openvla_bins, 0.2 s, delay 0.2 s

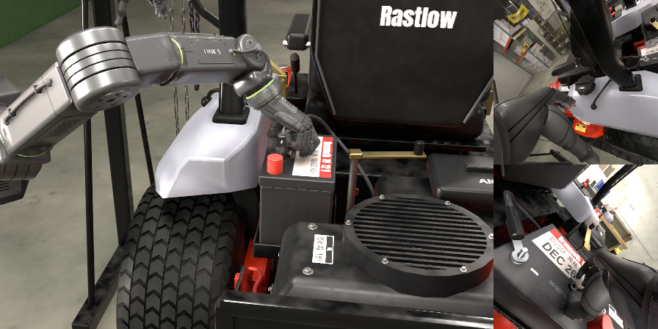R 82 -13 1092, -2 93 36, 99 7 -12, 14, tips 14 21 91, 14 59 92, 5 36 62, -9 33 55, -18 33 50. L -214 -298 1216, -1 89 45, -81 26 -53, 81, tips 13 10 103, 18 -89 104, 3 -90 105, -11 -90 102, -24 -88 86. Camera 1780, 0 -89 -45

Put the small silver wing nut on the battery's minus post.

128 129 129 128 128 128 23 129 132 128 129 124 128 128 128 128 128 128 128 128 128 128 128 128 128 128 128 128 255 128 128 128 128 128 128 128 128 128 128 128 128 128 128 128
